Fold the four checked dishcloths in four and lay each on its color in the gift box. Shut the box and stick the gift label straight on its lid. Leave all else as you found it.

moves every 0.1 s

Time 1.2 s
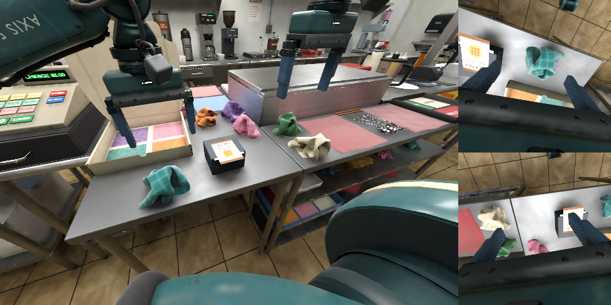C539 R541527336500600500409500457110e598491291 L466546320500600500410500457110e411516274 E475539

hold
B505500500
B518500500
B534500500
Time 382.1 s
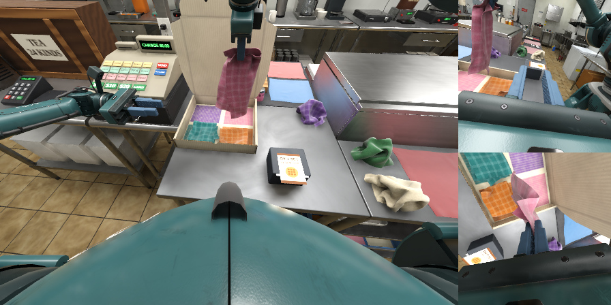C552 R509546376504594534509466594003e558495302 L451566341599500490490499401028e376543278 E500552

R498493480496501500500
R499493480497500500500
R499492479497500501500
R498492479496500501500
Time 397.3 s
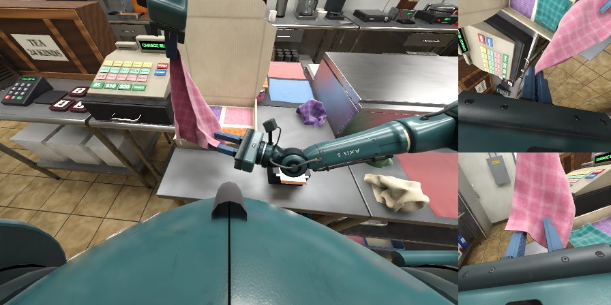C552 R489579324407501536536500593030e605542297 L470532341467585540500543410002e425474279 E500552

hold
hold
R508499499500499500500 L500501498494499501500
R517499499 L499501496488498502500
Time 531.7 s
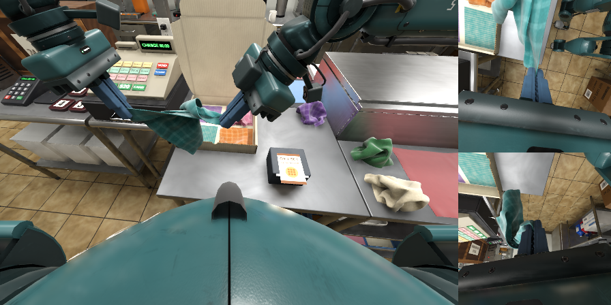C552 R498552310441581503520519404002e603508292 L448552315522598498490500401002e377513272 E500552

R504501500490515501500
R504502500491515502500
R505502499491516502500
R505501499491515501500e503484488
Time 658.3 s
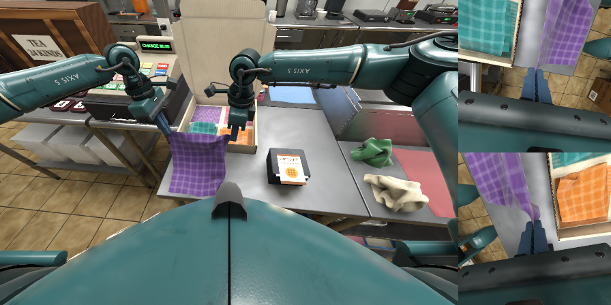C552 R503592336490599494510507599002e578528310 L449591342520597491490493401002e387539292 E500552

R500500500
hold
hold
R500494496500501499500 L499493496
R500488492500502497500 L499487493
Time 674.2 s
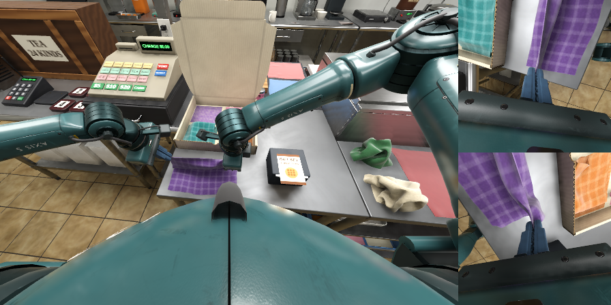C552 R505606322506595530510470595002e569522311 L449604326524593527490530405002e373544271 E500552

R500506490504499500500e496502501 L499508490504500499500
R500507491504500501500e497505502 L500508491505500500500
R500508491504500501500e495504502 L500508491504500500500
R500508491505499500500 L500507490504500500500
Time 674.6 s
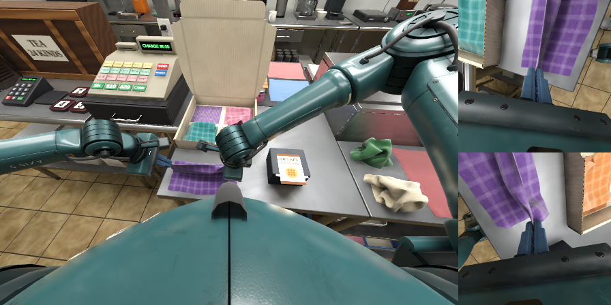C552 R504609318504593536510464593002e567523312 L449608322525591533491536407002e371546267 E500552

R500508491505499500500 L499508489504500500500
R499507492504500501500 L500508489504500500500
R499506492504500501500 L500508490504500499500
R499507491504499501500 L500508490505500499500
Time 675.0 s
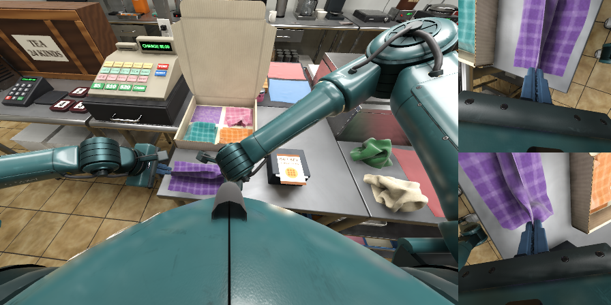C552 R504612315503591542509458590002e564525313 L449611317525589538491542410002e370547263 E500552

R499507491504499501500 L499507490504500500500
R500504494 L500504494502500500500
R501501498501500500500
R500500500
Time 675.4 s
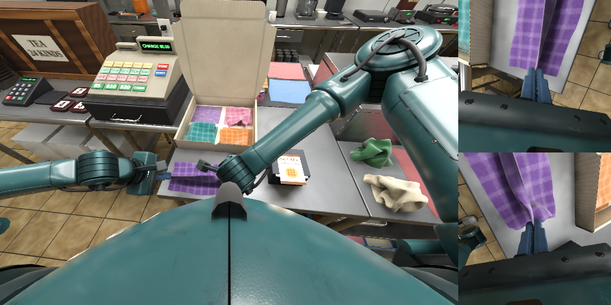C552 R504614312502589546509454589002e563527313 L449613314526587542491545411002e369547261 E500552

hold
hold
hold
R500503497501500500500 L500503497
R499505494502500500500 L500506494
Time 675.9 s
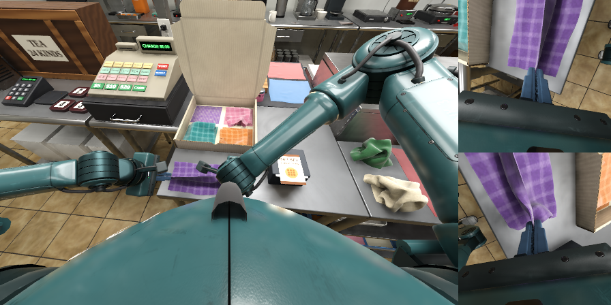C552 R504615311502589546509454588002e562528313 L449614314526587541491545411002e369548261 E500552

R499507492503500500500 L499508492
R500507493 L499508492499500500500
R500507493502500500500 L500508493
R500507493503500499500 L500508494499500500500
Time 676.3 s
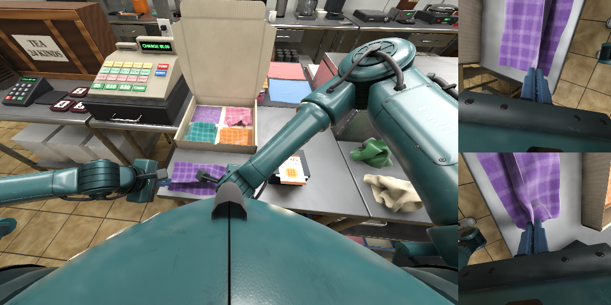C552 R504618308502587549509451586002e559531314 L449618310525588541491544411002e369548260 E500552

R500506493503500499500 L500508494
R500506493502500500500 L500508494499500500500
R500506493502500500500 L500508494499500500500
R500506493502500500500 L500508494499500500500
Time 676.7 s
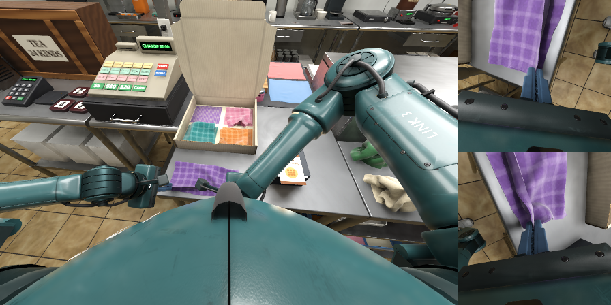C552 R503620305503585552509448585002e555534314 L449621308526588539491543410002e369550259 E500552

R500503495
L500501499
L500500500
hold
R500500501501500500514 L500500500500500500515
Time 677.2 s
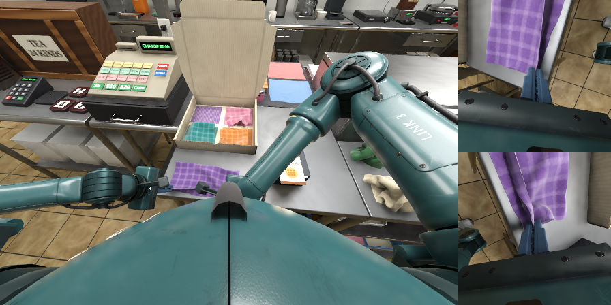C552 R504621304503585553509447584002e554536314 L449622307526588539491542410002e369550259 E500552

R500500501501500500511 L500500500500500500511
L500501500
hold
hold
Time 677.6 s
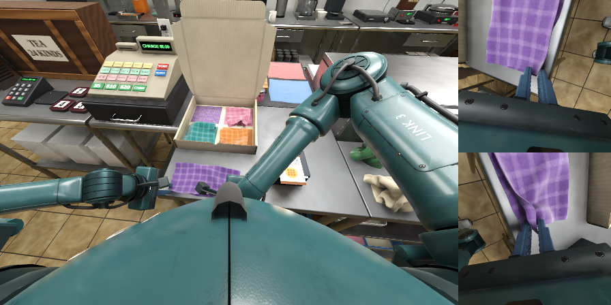C552 R504621304503584554509446584013e553536314 L449622307526588539491542410013e369550259 E500552

hold
R501500500 L499500500
R505499499 L496499501
R509498499e505494500 L492497502
R510497499 L489497503
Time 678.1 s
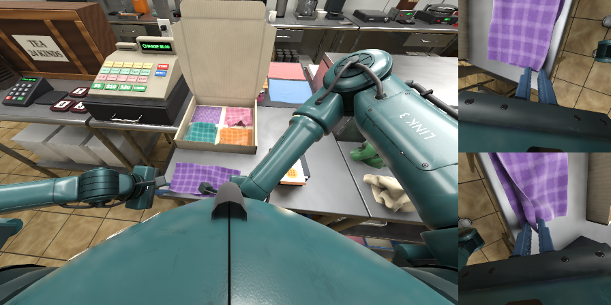C552 R506621304503584554509446584013e555535314 L447622308526588539491542410013e368549257 E500552

R510497499499500500507 L489498503500500500505
R509496500 L489497504
R507493501500500499500 L489496504
R506492502 L490496504
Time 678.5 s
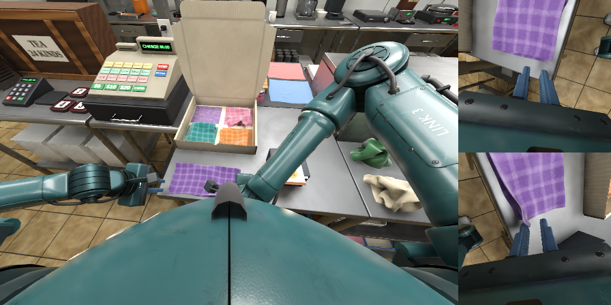C552 R509619304503585553508447584020e558532314 L442621309526588539491542410018e367546253 E500552

R506493501500500500500 L490496504
R507493501 L490496505
R507493502 L490497505
R504495501 L494498503
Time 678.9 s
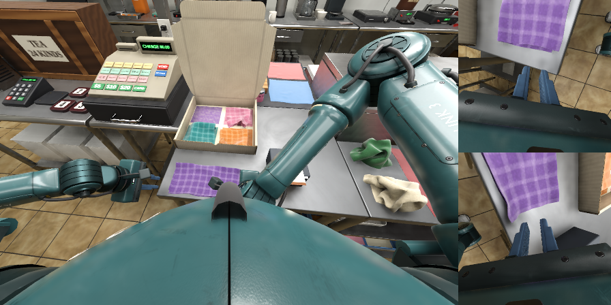C552 R513615305503585553508447584020e562529313 L438619311526588539491542410018e366544250 E500552

hold
L500500500
hold
R499500500500500500510 L499500500499500500504
R495498501498500501500 L498500500494497497500
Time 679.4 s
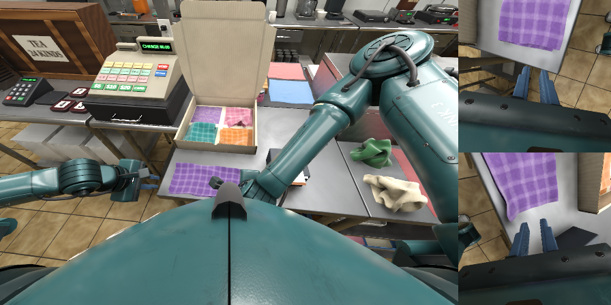C552 R512615305503585553508447584023e562529313 L438619311526589538491542410018e366544250 E500552

R490496503497500502500 L496499501488494493500
R489495504496500502500 L495499502486493491500
R488494503496499503500 L496498502486494490500
R489494503496499503500 L496498501486494490500
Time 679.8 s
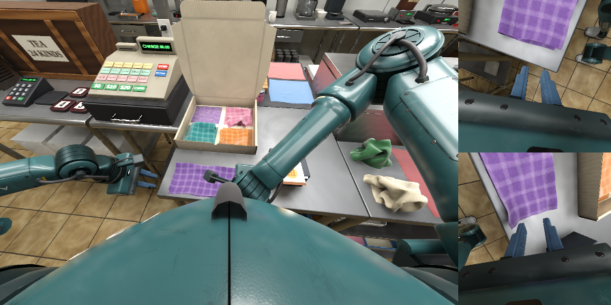C552 R509613306501587549510451587030e564527313 L436619312532591526502527404022e366543250 E500552

R489494504496499503500 L496498502486493491500
R489494504496499502500 L496499502486493491500
R488494503496499502500 L496499501486493491500
R488494503495500503500 L496498501486493491500
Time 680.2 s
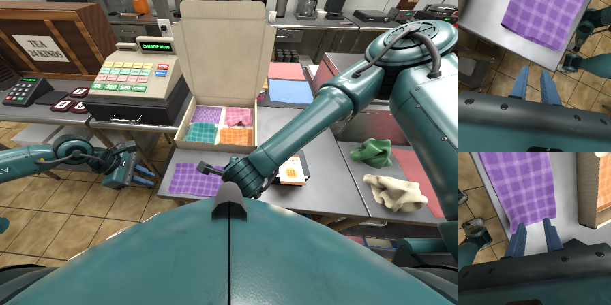C552 R503610307496590543510458590030e565526313 L434618313545589509516502401022e366543252 E500552

R488494504495500503512e501495498 L496498502486494491505
R487497505496499503500 L498499502487494491500e501501508
R484499504496499503500 L499500502488494491500
R483501503496499503500 L499500502488494492497
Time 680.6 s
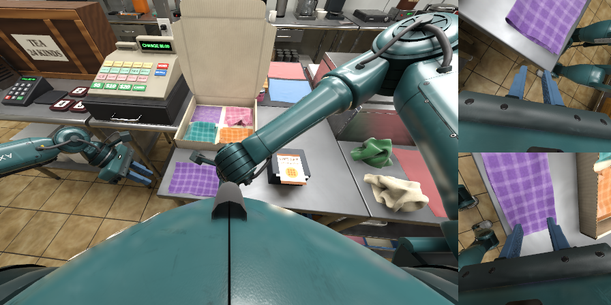C552 R497608309492593537511464593042e565524312 L433617314556583496524480405027e367543255 E500552

R483502503496499502500 L500502501487494492500
R483501503496499502500 L500501502487494492500
R483500504497500503500 L500501502487494492500
R483500504496500503500 L500501501488494492500
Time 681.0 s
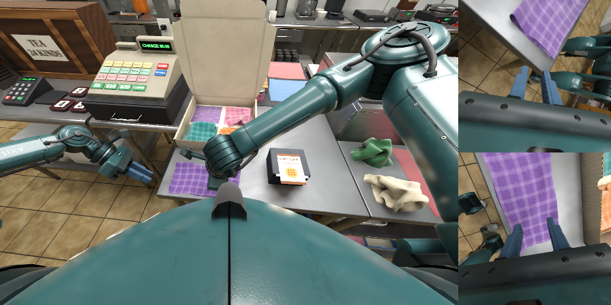C552 R491608311489594532511469595042e562526313 L433617314565575487528461412024e368545259 E500552

R483501503496499502500 L500501502488494492500
R484501503496499502500 L500501502487494491500
R484501504496499503500 L499501502487494491500
R484501504496499503500 L499500502488494492500
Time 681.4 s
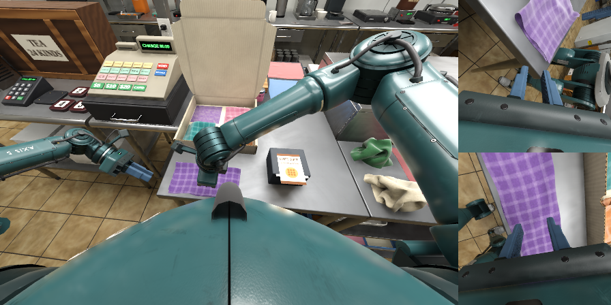C552 R482609313484595525511476597042e559529313 L433618315577561480529439426024e370549263 E500552

R483502504496500503500 L500500503488494492500
R483502504497500503500 L500500503487494492500
R483502503497499502506 L500501503487494492500
R485503502496499502500 L501502503488494492500
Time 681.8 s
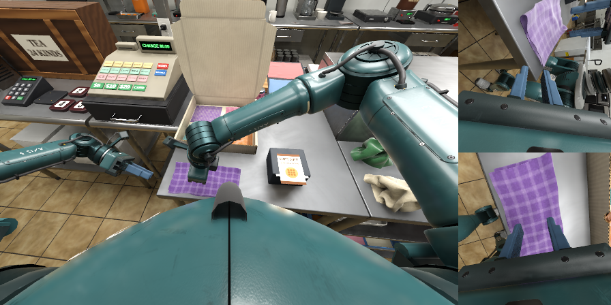C552 R475610314481596520511482598045e556532314 L432618316585547477526423442024e372552266 E500552

R487505502496500503500 L502504502488494492500
R488506502497500503500 L504505502488494492500
R489507502497499502500e494506500 L504505503488494492500
R488506502497499502500e494506500 L503505503488494492500
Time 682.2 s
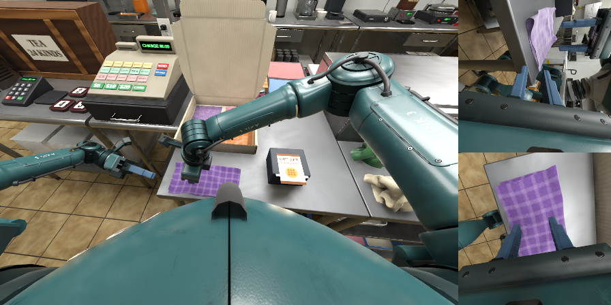C552 R470612315477596514511488599048e553535314 L434620317592532478521411460024e375557269 E500552

R487507502496500502500e492507500 L502504503487494492500
R487507501496500502500e493509499 L502504503487494492500e505507503
R488507502497499503500 L503505503488494492500e508512506
R487507502497499503500 L503505504488494492500e509514505
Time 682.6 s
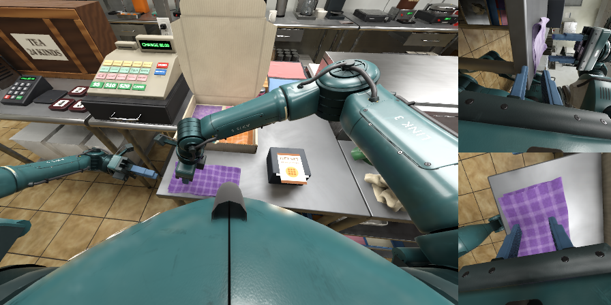C552 R464615316474596509511494599048e550538314 L435621318597516482512403479024e378562272 E500552

R487507502497500502500 L502505503488494492500
R487508502497500502500 L502505503488494492500
R489507502497499502500 L501504504489494492500
R494504501 L501503502493497495500
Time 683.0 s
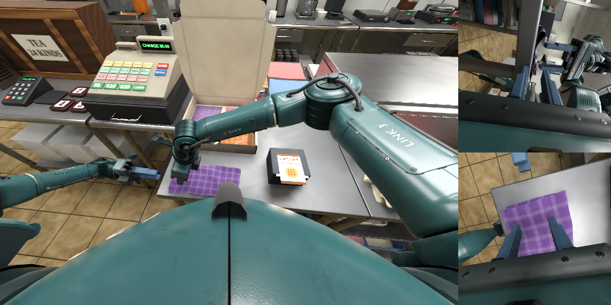C552 R459618317471596504510499599048e546543313 L436623320599502489501400498024e381569273 E500552

R498501500499500501500 L500501500497499498500
R500500500 L500500500
hold
hold
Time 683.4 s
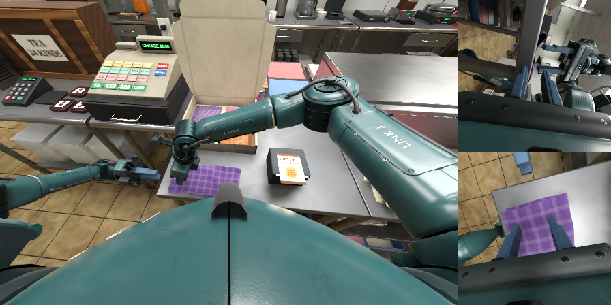C552 R458619317470595503510500599048e546544313 L436624320600499490499400501024e382570274 E500552

R500503500 L503500500
R500506500 L505500500
R500507500 L506500500
R501507500 L505500499
